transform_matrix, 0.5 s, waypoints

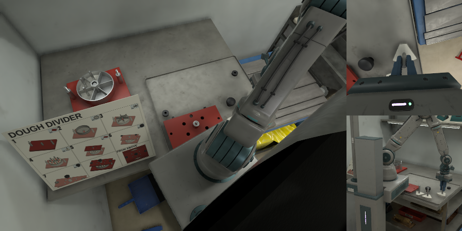R 225 -373 61, 0 0 -100, -37 -93 0, 11. Base. Camera 14 224 809, 36 -24 -90, -51 -86 2
matrix: 0.928 -0.373 0.004 0.225 -0.373 -0.928 0.003 -0.373 0.002 -0.004 -1.000 0.061; gripper: 0.011
base: 0.000 0.000 0.000

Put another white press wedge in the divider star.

matrix: 0.928 -0.373 0.004 0.232 -0.373 -0.928 0.001 -0.367 0.003 -0.003 -1.000 0.153; gripper: 0.000
